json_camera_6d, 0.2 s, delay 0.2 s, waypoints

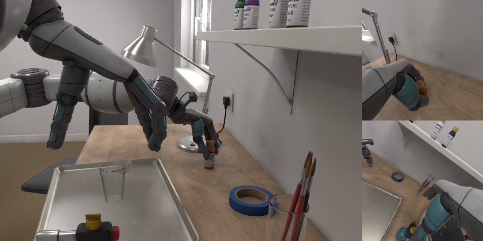R -113 25 465, -1 96 27, 99 -2 12, 119, tips 21 -14 152, 30 130 154, 6 130 155. L 92 101 1012, 32 94 5, -52 22 -82, 25, tips 22 -35 153, 30 -80 154, 6 -79 155. Camera 421, 1 -96 -27
{"right": {"position": [-0.113, 0.025, 0.465], "rotation": [-0.125, -0.265, 0.956, 0.992, -0.020, 0.124], "gripper": 0.119, "thumb": [0.021, -0.014, 0.152], "index": [0.030, 0.130, 0.154], "middle": [0.006, 0.130, 0.155]}, "left": {"position": [0.092, 0.101, 1.012], "rotation": [0.790, -0.241, -0.563, -0.520, 0.223, -0.825], "gripper": 0.025, "thumb": [0.022, -0.035, 0.153], "index": [0.030, -0.080, 0.154], "middle": [0.006, -0.079, 0.155]}}

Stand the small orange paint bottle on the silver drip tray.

{"right": {"position": [-0.113, 0.025, 0.465], "rotation": [-0.124, -0.265, 0.956, 0.992, -0.020, 0.123], "gripper": 0.119, "thumb": [0.021, -0.014, 0.152], "index": [0.030, 0.130, 0.154], "middle": [0.006, 0.130, 0.155]}, "left": {"position": [0.092, 0.089, 1.009], "rotation": [0.786, -0.240, -0.569, -0.527, 0.221, -0.821], "gripper": 0.011, "thumb": [0.022, -0.040, 0.151], "index": [0.030, -0.077, 0.153], "middle": [0.006, -0.076, 0.154]}}
